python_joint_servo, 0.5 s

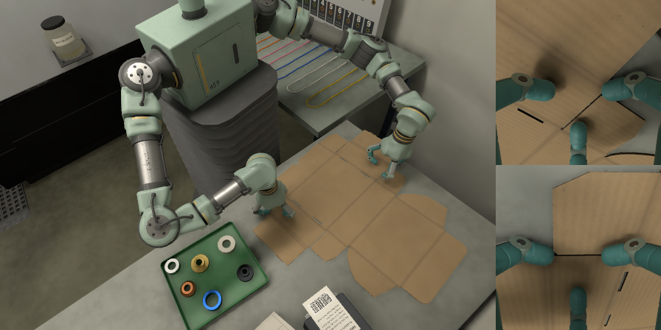R joints 57 35 -82 120 -153 101 168, 391 -97 5, 7 14 -99, 45 88 16, 49, tips 0 -33 133, 28 16 133, -28 16 132. L joints 60 37 -68 75 -137 104 64, 545 252 5, -7 -14 -99, 44 88 -15, 48, tips 0 32 133, 28 -16 133, -28 -16 133. Torso joints 365. Base. Camera 719 -405 869, -49 34 -80, 68 72 -12
right.servo_j([0.997, 0.615, -1.440, 2.096, -2.677, 1.766, 2.930])
right.gripper.move(0.049)
right.move_thumb(0.000, -0.033, 0.133)
right.move_index(0.028, 0.016, 0.133)
right.move_middle(-0.028, 0.016, 0.132)
left.servo_j([1.050, 0.653, -1.179, 1.315, -2.394, 1.810, 1.122])
left.gripper.move(0.048)
left.move_thumb(0.000, 0.032, 0.133)
left.move_index(0.028, -0.016, 0.133)
left.move_middle(-0.028, -0.016, 0.133)
torso.move(0.365)
base.move(0.000, 0.000, 0.000)

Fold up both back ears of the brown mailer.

right.servo_j([1.090, 0.594, -1.415, 1.995, -2.555, 1.766, 2.756])
right.gripper.move(0.048)
right.move_thumb(0.000, -0.032, 0.132)
left.servo_j([1.098, 0.668, -1.170, 1.306, -2.391, 1.851, 1.160])
left.move_thumb(0.000, 0.032, 0.134)
left.move_index(0.027, -0.016, 0.132)
left.move_middle(-0.027, -0.016, 0.132)
